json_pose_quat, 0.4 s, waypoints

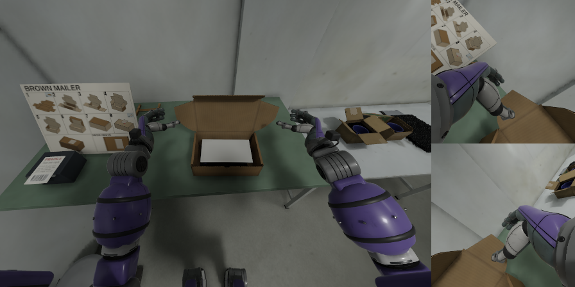R 533 -260 1028, 76 62 -21, 63 -77 0, 72, tips 15 4 125, 21 91 125, 3 90 125, -13 91 122. L 539 171 1029, 74 -65 -21, -66 -75 0, 73, tips 15 -3 124, 21 -91 125, 4 -91 125, -12 -91 122. Base. Head 0 51. Camera 134 0 1370, 63 0 -77, 0 -100 0
{"right": {"position": [0.533, -0.260, 1.028], "rotation": [0.211, -0.732, -0.261, -0.592], "gripper": 0.072, "thumb": [0.015, 0.004, 0.125], "index": [0.021, 0.091, 0.125], "middle": [0.003, 0.090, 0.125], "ring": [-0.013, 0.091, 0.122]}, "left": {"position": [0.539, 0.171, 1.029], "rotation": [0.222, 0.727, -0.274, 0.590], "gripper": 0.073, "thumb": [0.015, -0.003, 0.124], "index": [0.021, -0.091, 0.125], "middle": [0.004, -0.091, 0.125], "ring": [-0.012, -0.091, 0.122]}, "base": [0.000, 0.000, 0.000], "head": [0.000, 0.884]}

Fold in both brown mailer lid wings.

{"right": {"position": [0.565, -0.238, 1.020], "rotation": [0.215, -0.733, -0.264, -0.589], "gripper": 0.067, "thumb": [0.015, 0.008, 0.125], "index": [0.021, 0.088, 0.125], "middle": [0.004, 0.088, 0.125], "ring": [-0.013, 0.086, 0.122]}, "left": {"position": [0.581, 0.140, 1.017], "rotation": [0.218, 0.731, -0.266, 0.589], "gripper": 0.065, "thumb": [0.015, -0.008, 0.125], "index": [0.021, -0.084, 0.125], "middle": [0.004, -0.086, 0.125], "ring": [-0.012, -0.087, 0.122]}}
